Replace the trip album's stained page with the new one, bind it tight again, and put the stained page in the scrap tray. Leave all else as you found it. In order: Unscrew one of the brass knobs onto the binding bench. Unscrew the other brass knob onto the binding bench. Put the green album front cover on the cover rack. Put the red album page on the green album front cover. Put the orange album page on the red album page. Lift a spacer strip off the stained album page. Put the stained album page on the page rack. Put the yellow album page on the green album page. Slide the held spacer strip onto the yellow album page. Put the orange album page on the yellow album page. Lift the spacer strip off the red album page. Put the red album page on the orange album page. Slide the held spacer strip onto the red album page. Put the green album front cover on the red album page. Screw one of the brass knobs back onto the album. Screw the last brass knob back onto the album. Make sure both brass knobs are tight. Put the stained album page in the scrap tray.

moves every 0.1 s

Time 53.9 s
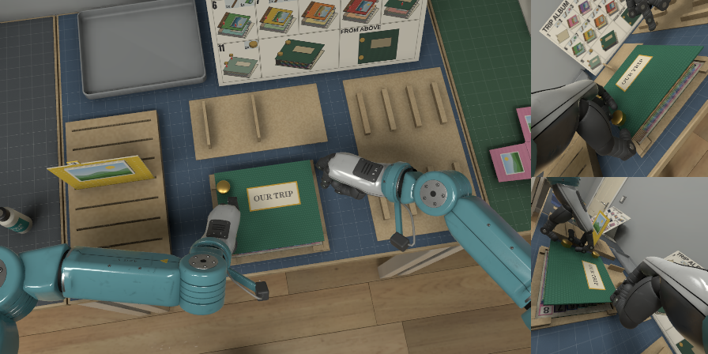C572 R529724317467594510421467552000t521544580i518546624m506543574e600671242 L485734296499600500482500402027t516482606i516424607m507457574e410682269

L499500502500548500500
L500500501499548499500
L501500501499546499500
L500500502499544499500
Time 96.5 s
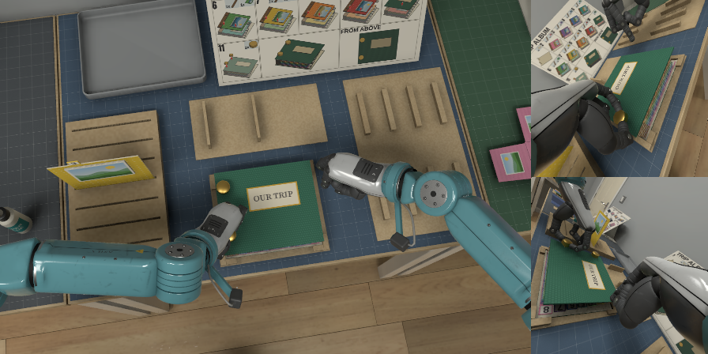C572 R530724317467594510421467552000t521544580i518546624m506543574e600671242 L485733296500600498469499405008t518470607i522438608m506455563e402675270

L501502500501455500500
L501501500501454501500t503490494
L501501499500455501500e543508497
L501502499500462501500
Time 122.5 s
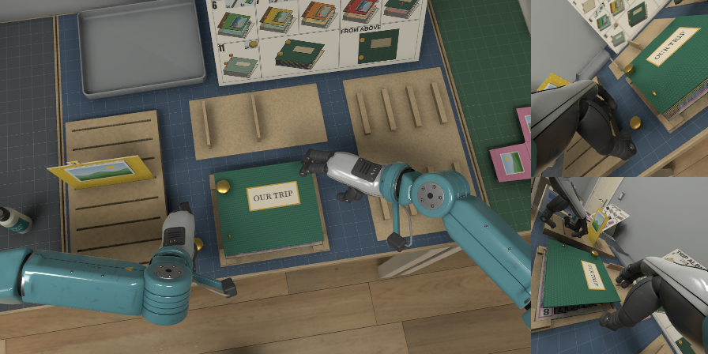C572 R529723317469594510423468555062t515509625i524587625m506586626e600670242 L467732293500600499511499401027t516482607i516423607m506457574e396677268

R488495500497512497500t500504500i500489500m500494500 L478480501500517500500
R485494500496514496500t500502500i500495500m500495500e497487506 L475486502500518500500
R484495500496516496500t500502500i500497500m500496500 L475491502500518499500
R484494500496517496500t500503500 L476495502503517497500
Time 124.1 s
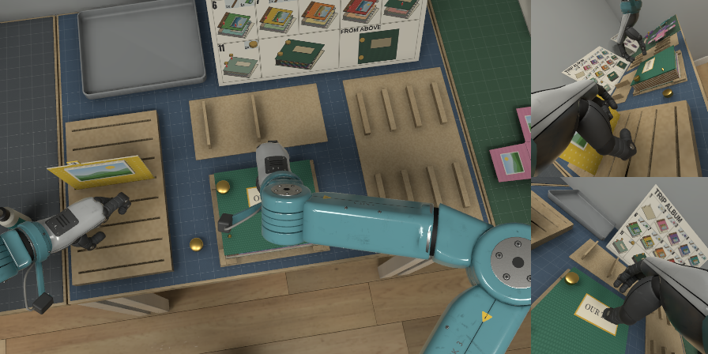C572 R503718318500600501500499600043t515518625i524576625m506576626e572655272 L436724300529594516433532433027t516482607i516423607m506457574e348671235

R483500500499518499500 L498500501
R483501499500517500500
R484504499500517499500
R483504500500518499500
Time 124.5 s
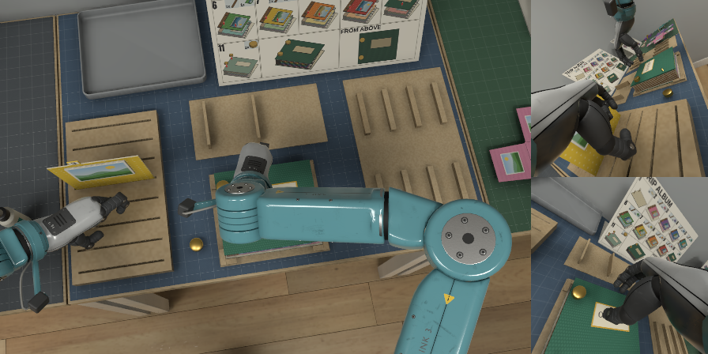C572 R496719317501600500526500596043t515518625i524576625m506576626e559653279 L435724301530594516432533434027t516482607i516423607m506457574e348669235

R482503499500518500500e466500512
R482504499500518500500 Le499501501
R483506500500518500500
R484504499501516500500
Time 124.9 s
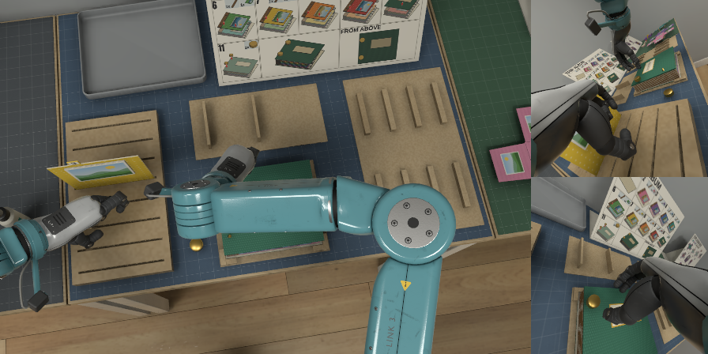C572 R488721317501600499551500586043t515518625i524576625m506576626e545654283 L435723301530594516432533434027t516482607i516423607m506457574e348669235

R486506498500514500500
R488504500500511500500
R492503500500508500500
R496501500500504500500
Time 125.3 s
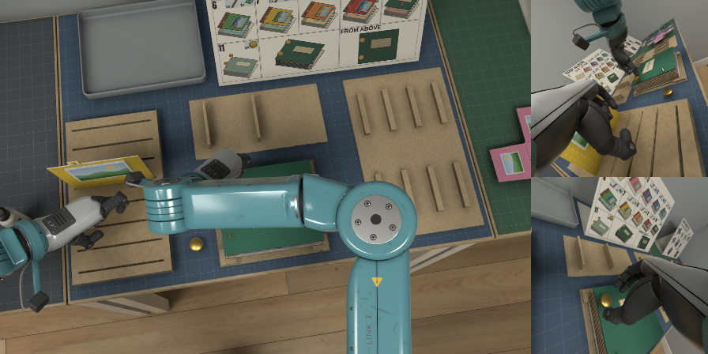C572 R483722317501600499565500576043t515518625i524576625m506576626e536657285 L435724301530594516432533434027t516482607i516423607m506457574e348670235

hold
hold
hold
R500503500
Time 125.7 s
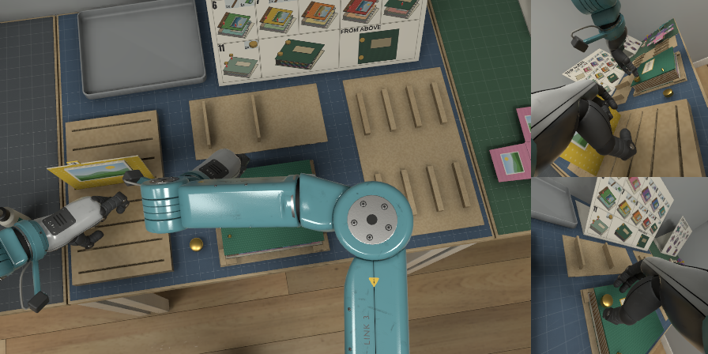C572 R483723317501600499566500575043t515518625i524576625m506576626e535657285 L435724300530594516432533434027t516482607i516423607m506457574e348670235

R500505501
R500508501500501500500
R500509501
R500510500
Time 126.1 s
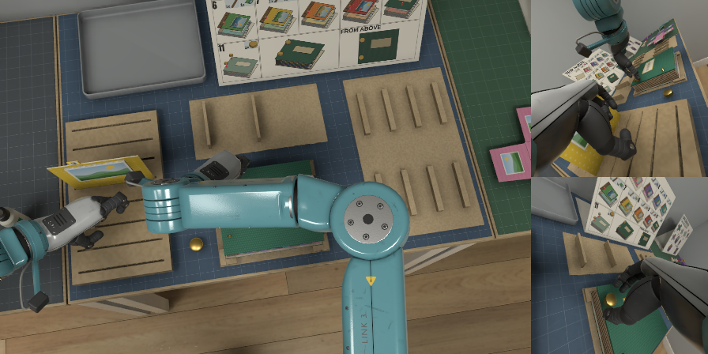C572 R483726317501600499567500574043t515518625i524576625m506576626e535659285 L435724300530594516432533434027t516482607i516423607m506457574e348670235

R500510500501500500500
R500509500
R500506500
R500503500
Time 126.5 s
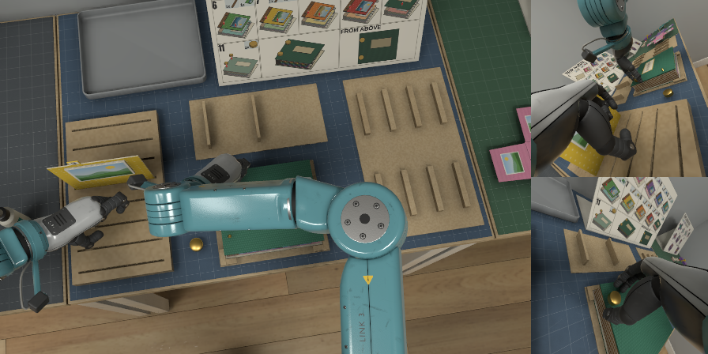C572 R483729317501600500567499574043t515518625i524576625m506576626e534661286 L435724300530594516432533434027t516482607i516423607m506457574e348670235

hold
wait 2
Rt500506500i500495500m500495500
hold
Rt500506500i500495500m500494500
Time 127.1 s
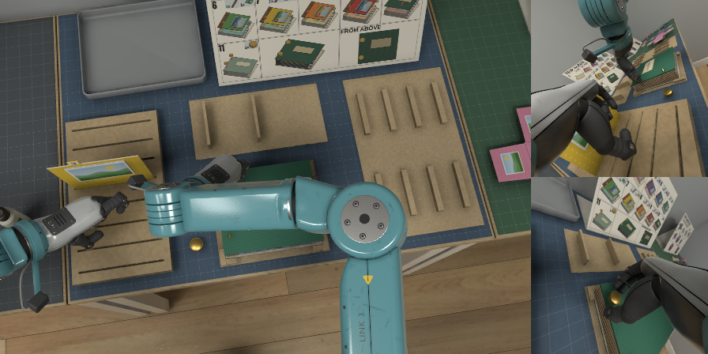C572 R483729317501600500567499575036t515522625i524572625m506572626e534661286 L435724300530594516432533434027t516482607i516423607m506457574e348670235

Rt500505500i500495500m500494500
Rt500505500i500495500m500494500
Rt500505500i500495500m500494500
Rt500505500i500495500m500494500
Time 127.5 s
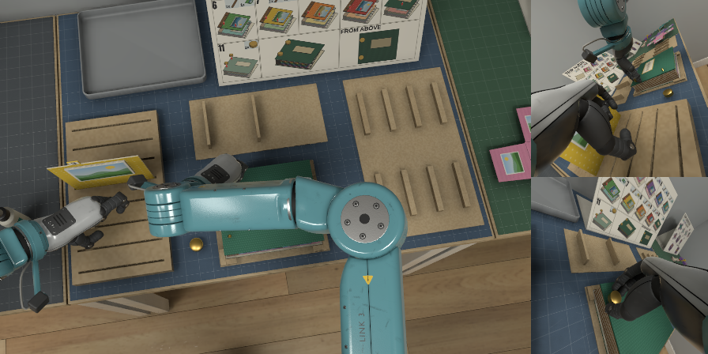C572 R483729317501600500567499575023t516527625i524567625m506565626e534661286 L435724300530594516432533434027t516482607i516423607m506457574e348670235

Rt499505500i500495500m500494500
Rt499500500i500495500m500499500
Ri500495500
Rt501516495i499494498m500492496
Rt503530489i498489496m499485494
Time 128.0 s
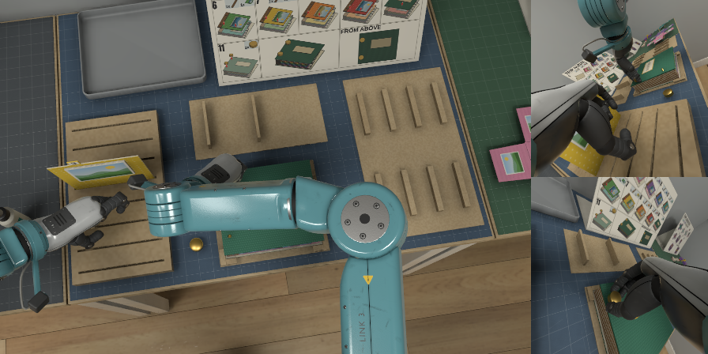C572 R483729317501600500567499574017t516530625i524562625m506562625e534661286 L435724301530594516432533434027t516482607i516423607m506457574e348670235

Rt503530488i498489495m499485493
R500500500t502528489i498488495
hold
R500500500500499500500
R500500500500491500500
R501500500500480500500e516493498
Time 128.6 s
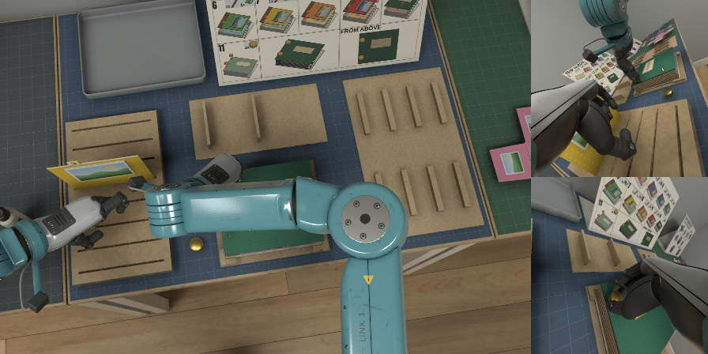C572 R482730317501600500563499578015t516531624i524561625m505562625e535661285 L435724300530594516432533434027t516482607i516423607m506457574e348670235

R501500500500467500500
R501500500500458500500t500531487i498486495m500485493
R500500500500453500500t498534485i498483494m500485493e541494492
R499499500500452500500t498537482i497480492m500486493
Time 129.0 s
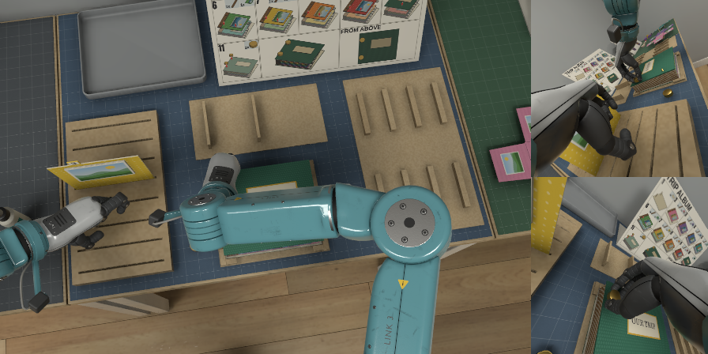C572 R483730317501600501511499599013t520532624i524563625m505557624e549658283 L436724300530594516432533434027t516482607i516423607m506457574e348670235

R499499500500452500500e538497488
R499499501499452501500t495534483i496480492
R499499500499453501500t492534483i496479491m501489494e525496489
R498500499499454500500e513489492
